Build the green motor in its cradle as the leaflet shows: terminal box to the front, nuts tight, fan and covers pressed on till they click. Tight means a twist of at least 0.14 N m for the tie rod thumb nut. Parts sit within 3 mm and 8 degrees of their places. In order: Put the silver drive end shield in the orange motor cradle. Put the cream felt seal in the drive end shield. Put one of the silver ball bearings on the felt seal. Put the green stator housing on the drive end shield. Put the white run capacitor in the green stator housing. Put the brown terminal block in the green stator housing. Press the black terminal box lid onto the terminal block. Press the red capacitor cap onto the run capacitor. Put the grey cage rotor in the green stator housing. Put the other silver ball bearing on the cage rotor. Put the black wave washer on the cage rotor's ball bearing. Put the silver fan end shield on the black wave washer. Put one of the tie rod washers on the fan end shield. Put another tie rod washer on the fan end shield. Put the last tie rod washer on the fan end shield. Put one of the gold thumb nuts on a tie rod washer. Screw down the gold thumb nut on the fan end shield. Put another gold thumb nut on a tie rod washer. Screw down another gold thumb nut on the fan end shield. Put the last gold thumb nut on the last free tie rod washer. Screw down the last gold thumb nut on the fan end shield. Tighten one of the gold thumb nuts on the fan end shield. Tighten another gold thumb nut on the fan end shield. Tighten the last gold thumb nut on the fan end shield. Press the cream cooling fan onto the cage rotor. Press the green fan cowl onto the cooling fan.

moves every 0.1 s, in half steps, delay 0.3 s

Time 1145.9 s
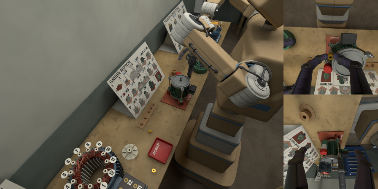C550 R563673461470584455583499444126t500425646i500574647e621595529 L558674433499600500455500411012t500514646i500486646e535579390

L500498498500540500500
L502498498500540500500e496508500
L502498498500540500500e494508500
L502498498500538500500
L502496498500538500500
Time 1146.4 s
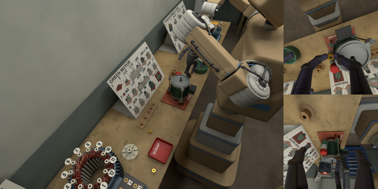C550 R563673461470584455583499444126t500425646i500574647e621595529 L558674433499600500426500433012t500514646i500486646e537577390

L502496498500540500500
L502498498502540500500
L502496498502540500500e494508500
L502496498500540500500e494510500
L502496498500540500500
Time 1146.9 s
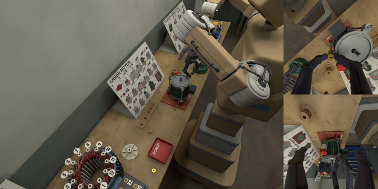C550 R563673461470584455583499444126t500425646i500574647e621595529 L558674434499600500407500463012t500514646i500486646e537577390

L502496498500540500500
L502496498500540500500
L502496498500540500500e498504500
L502496498500540500500e494508500
L502496498502538500500
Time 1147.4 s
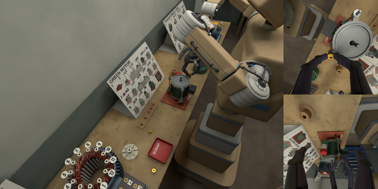C550 R563673461470584455583500444126t500425646i500574647e621595529 L558674434500600500400500502012t500514646i500486646e537577390

L502496498502536500500
L502496498500532500500
L502496498500524500500
hold
L502496498500504500500
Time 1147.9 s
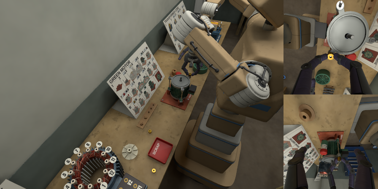C550 R563673461470584455583500444126t500425646i500574647e621595529 L557674434500600501406500534012t500514646i500486646e537578390

hold
hold
hold
L502498498502512500500e496506500
L502498498502528500500e492510500
L502498496500546500500e496506500
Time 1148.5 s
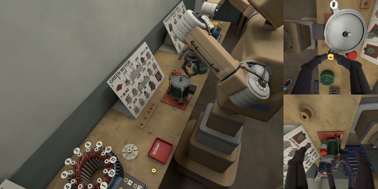C550 R563673461470584455583499444126t500425646i500574647e621595529 L558674434500600500408500540012t500514646i500486646e537577390

L502498496500558500500
L502496498500566500500e502500502
L504496498500568500500e498504502
L504498496500566500500
L502498496500568500500e500502500
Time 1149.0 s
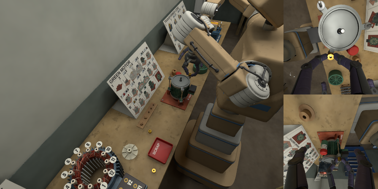C550 R563673461470584455583499444126t500425646i500574647e621595529 L557674434500600501424500565012t500514646i500486646e536578390

L502498498500568500500e498506500
L504498498502568500500e500502500
L502496498502568500500e498502502
L502498496500566500500e496506502
L502498496500566500500e500502502
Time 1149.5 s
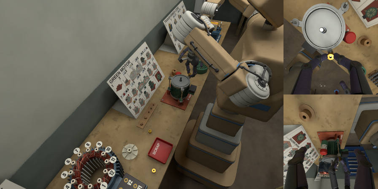C550 R563673461470584455583500444126t500425646i500574647e621595529 L558674434501600500475500597012t500514646i500486646e536578390

L502498496500568502500e504498500
L502498496500568502500e498504500
L502498496500568500500e498504500
L502498496500566500500
L502496496500566500500e500500500
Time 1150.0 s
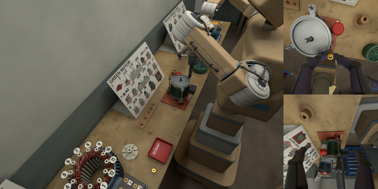C550 R563673461470584455583499444126t500425646i500574647e621595529 L558674434500600500541500591012t500514646i500485646e536578390

L502496496500568500500e496506500
L502498496500568500500
L502496496500568500500
L502496496500568500500e496502500
L500498496500566500500e494506500
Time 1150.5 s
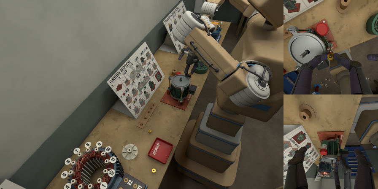C550 R563673461470584455583500444126t500425646i500574647e621595529 L558674434500600500582500557012t500514646i500485646e536578390

L500498496500566500500
L500496496500566500500e502500500
L500496496500568500500e496506500
L500498496500568500500
L500496496500564500500
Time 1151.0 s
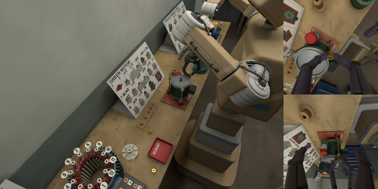C550 R563673461470584455583499444126t500425646i500574647e621595529 L558674434500600500600500500012t500513646i500485646e537578390

L500496496500554500500e502498500
L500498498500538500500e498504500
L500498498500522500500
hold
hold
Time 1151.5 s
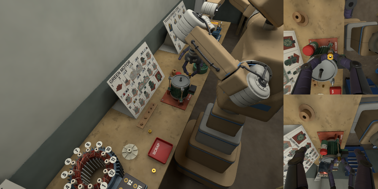C550 R563673461470584455583499444126t500425646i500574647e621595529 L558674434500600499582500443012t500513646i500485646e537578390

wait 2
Lt500495498i500506498
Lt500499500i500500501
Lt500502500i500498500
Lt500504500i500496500
L502498496t500504499i500496499
Lt500503500i500498500
Lt500503500i500498500
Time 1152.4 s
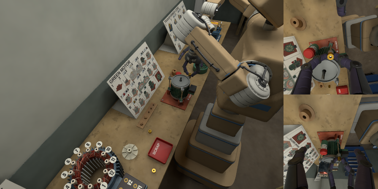C550 R563673461470584455583499444126t500425646i500574647e621595529 L558674434500600499578500438015t500516646i500484646e537578390

hold
Lt500502500
hold
hold
hold
L502496496502486500500i500499500
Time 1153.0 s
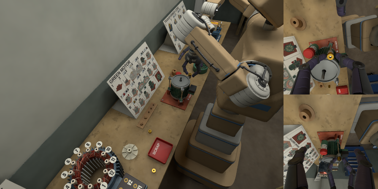C550 R563673461470584455583500444126t500425646i500574647e621595529 L558674434500600499578500438025t500521646i500480646e537578390

L502496496502468500500
L500496496500438500500
L500498498500414500500
L500498498500400500500
L500498496500398500500
L500496496500398500500
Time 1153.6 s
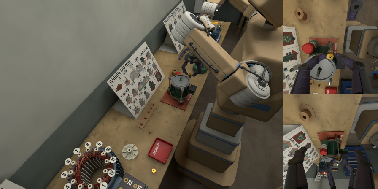C550 R563673461470584455583500444126t500425646i500574647e621595529 L558674434500600500596500473026t500521646i500479646e535580390

L500498498500398500500
L500498498500396500500e498508502
L502498496500400500500e502500500
L504498496500400500500e500502502
L502498496500396500500e502500502
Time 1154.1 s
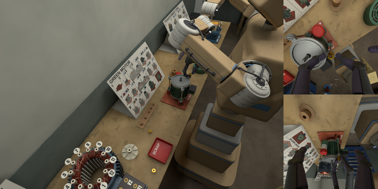C550 R563673461470584455583500444126t500425646i500574647e621595529 L558674434501600500584499554026t500521646i500479646e533584390

L502498498500398500500e500502502
L502498496500398500500e504498502
L502496498500398500500e502500502
L502498498500398500500e500506502
L502498498500396500500e502502502
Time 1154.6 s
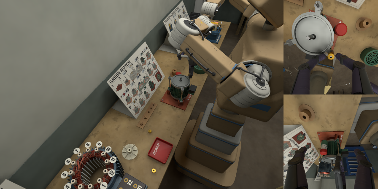C550 R563673461470584455583499444126t500425646i500574647e621595529 L558674434501600500509500600026t500521646i500479646e533584390

L502498498500398500500e500502502
L502496498500398500500e502496502
L502498498500398500500e500502502
L500498496500396500500e502500500
L500498496500396500500e500500500
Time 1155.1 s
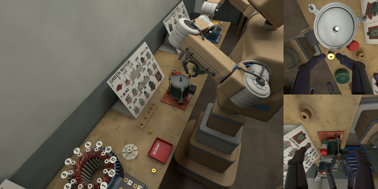C550 R563673461470584455583499444126t500425646i500574647e621595529 L558674434500600501421500561026t500521646i500479646e533584390

L500496496500400500500e498506500
L500496496500398500500e500500500
L500498496500398500500e500502500
L502498498500398500500i500500501e500498500
L502498498502400500500e500502500
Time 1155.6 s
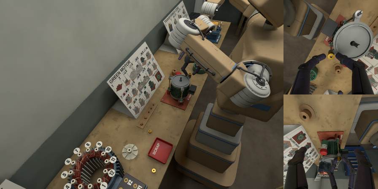C550 R563673461470584455583499444126t500425646i500574647e621595529 L558674434500600500404500473025t500521646i500479646e533584390

L502498496502400500500e498502500
L500498496500398500500e500500500
L500498496500398500500e500504502
L500498498500396500500e496512502
L502498498502402498500e498504500
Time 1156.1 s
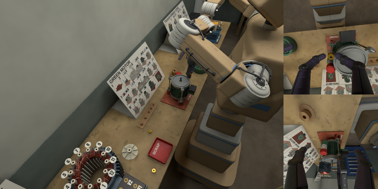C550 R563673461470584455583500444126t500425646i500574647e621595529 L558674434499600500462500407026t500521646i500479647e533584390

L502498496500424500500e500498500
L500498494500454500500
L502498496500478500500
L500500496500492500500
L502500498
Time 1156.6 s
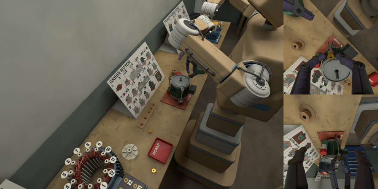C550 R563673461470584455583500444126t500425646i500574647e621595529 L558674434499600500534500406026t500521646i500479647e533585390

hold
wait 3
Lt500496501i500506500
hold
Lt500495500i500506500
Lt500494500i500506500
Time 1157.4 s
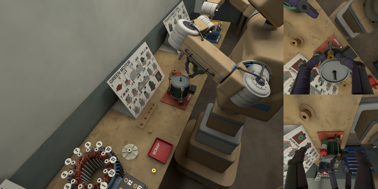C550 R563673461470584455583500444126t500425646i500574647e621595529 L558674434499600500537500407025t500521646i500479647e533585391

Lt500494500i500503500
Lt500498499i500504498
Lt500495497i500509496
Lt500492496i500514494
Lt500491496i500514494
Lt500491496
hold
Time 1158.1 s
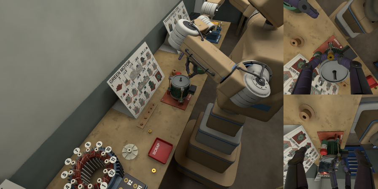C550 R563673461470584455583500444126t500425646i500574647e621595529 L558674434499600500537500407014t500515646i500485647e533585391

hold
L500496496500514500500i500514495
L500498496500530500500
L502498496500554500500
L502496496500574500500e508482498
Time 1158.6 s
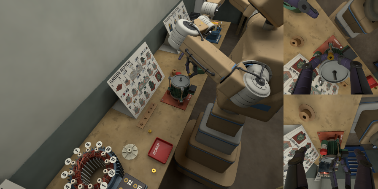C550 R563673461470584455583499444126t500425646i500574647e621595529 L558675434499600500537500407012t500515646i500486647e533585391

L500496498500584500500e510478498
L500498498500584500500e510482500
L500498498500584500500e510484500
L500498498500584500500
L500496498500586500500
